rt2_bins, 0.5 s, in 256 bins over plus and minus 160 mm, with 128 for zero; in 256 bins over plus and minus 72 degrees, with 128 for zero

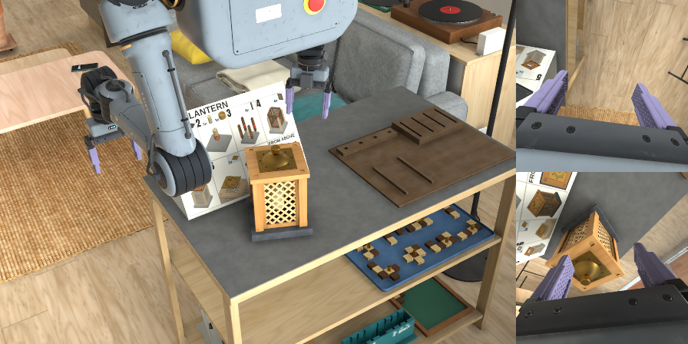R 223 -238 1126, -10 14 -98, -71 -70 -3, 88. L 275 280 1131, 0 0 -100, 0 100 0, 94. Base. Camera -991 533 1966, 72 -36 -59, -48 -87 -5

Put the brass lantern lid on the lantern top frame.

0 145 71 132 134 137 105 8 128 128 128 128 128 128 0 128 128 128
